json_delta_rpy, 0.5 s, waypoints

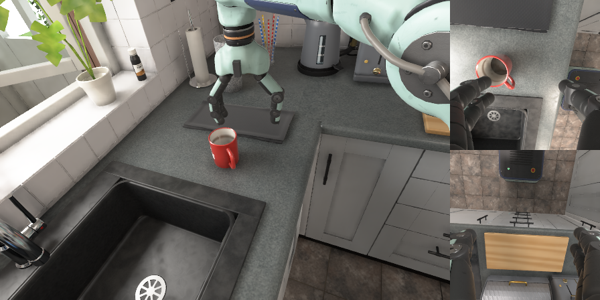R 528 65 1260, 0 0 -100, 0 100 0, 152, tips 0 -92 177, 15 90 178, -15 90 178. L 392 761 1094, 0 -1 -100, 14 -99 1, 109, tips 0 67 177, 15 -64 178, -15 -64 178. Camera -76 560 1449, 64 38 -67, 40 -91 -13

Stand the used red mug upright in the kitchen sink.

{"right": {"position": {"x": -0.1, "y": 0.1, "z": -0.1}, "rotation": {"roll": -0.1, "pitch": 0.1, "yaw": 0.0}}, "left": {"position": {"x": -1.1, "y": 74.6, "z": -38.5}, "rotation": {"roll": 0.4, "pitch": -0.3, "yaw": 1.7}, "thumb": {"thumb_x": 0.0, "thumb_y": -0.2, "thumb_z": 0.0}, "index": {"index_x": 0.0, "index_y": -0.9, "index_z": -0.1}, "middle": {"middle_x": 0.0, "middle_y": -0.9, "middle_z": -0.1}}}
